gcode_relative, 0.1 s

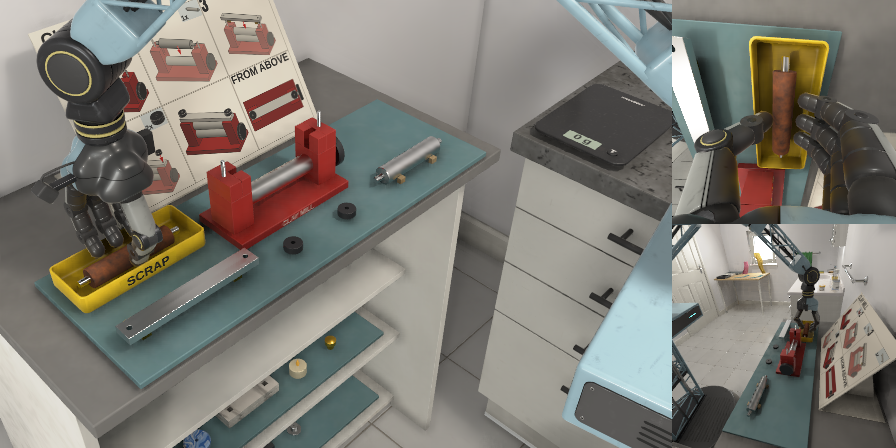R 779 233 54, 0 0 -100, 99 -16 0, 30, tips 0 -27 175, 30 26 178, 0 27 178, -30 26 178. Camera 101 723 736, 44 -64 -63, -82 -57 1

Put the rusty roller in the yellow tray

G91 G1 X0.0 Y-0.5 Z8.2 A0.0 B0.0 C0.0 S50.4
M100 (thumb) 0.0 -5.2 0.0
M100 (index) 0.0 3.2 0.0
M100 (middle) 0.0 3.7 -0.5
M100 (ring) 0.0 4.1 -0.4
